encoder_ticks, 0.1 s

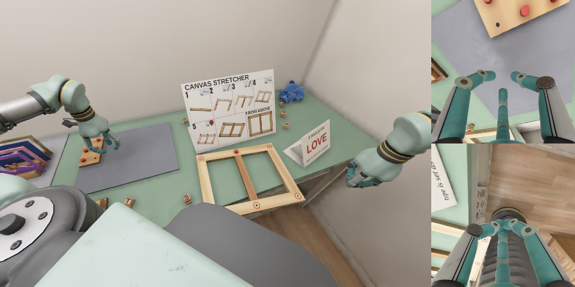R joints 95 45 -100 100 -118 99 -4, 509 -243 957, 1 0 -100, -88 -47 -1, 0, tips 0 -6 146, 4 3 147, -5 2 147. L joints 87 103 -94 104 -121 101 23, 267 602 943, 0 -1 -100, 60 80 -1, 32, tips 0 24 146, 21 -12 147, -21 -12 146. Torso joints 387. Base. Head 27 48. Camera 94 37 1420, 59 30 -75, 45 -89 0
3127,2556,906,3183,703,3169,2007,0,0,-6,146,4,3,147,-5,2,147,3040,3220,984,3234,666,3194,2314,32,0,24,146,21,-12,147,-21,-12,146,387,0,0,2048,2354,2595

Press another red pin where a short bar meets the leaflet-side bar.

3126,2557,906,3183,703,3169,2006,48,0,23,124,-31,-18,110,32,-18,109,3021,3196,989,3019,696,3174,2080,32,0,23,146,21,-12,147,-21,-12,146,387,0,0,2048,2354,2595
